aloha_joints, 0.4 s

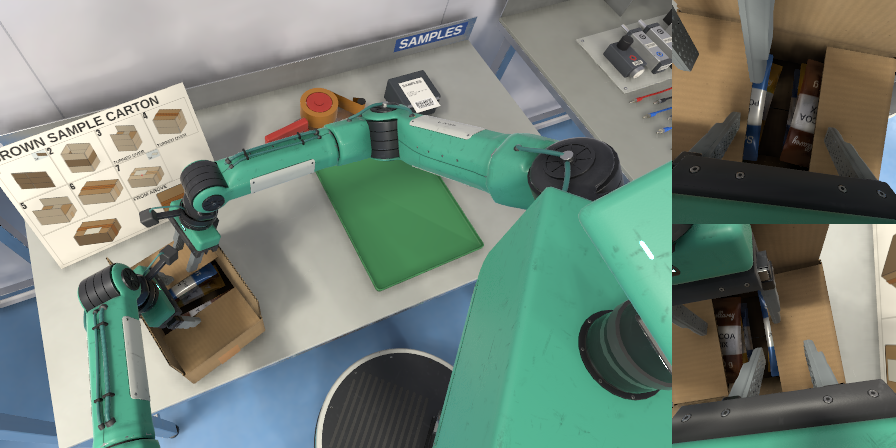R joints 52 27 -62 87 61 -71 -11, 663 -75 155, 21 35 -91, 86 -51 0, 46. L joints 63 15 -79 65 87 -76 -76, 638 5 116, -20 -32 -93, -86 51 1, 100. Torso joints 782. Base. Camera 295 192 1051, 11 -46 -88, -93 -36 7
[1.104, 0.262, -1.379, 1.131, 1.510, -1.332, -1.322, 0.91, 0.906, 0.477, -1.079, 1.511, 1.056, -1.244, -0.191, 0.42, 0.782, 0.000, 0.000, 0.000]

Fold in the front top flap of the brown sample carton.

[1.102, 0.261, -1.379, 1.129, 1.508, -1.327, -1.322, 0.91, 0.847, 0.670, -0.959, 1.752, 1.148, -1.195, -0.192, 0.36, 0.782, 0.000, 0.000, 0.000]
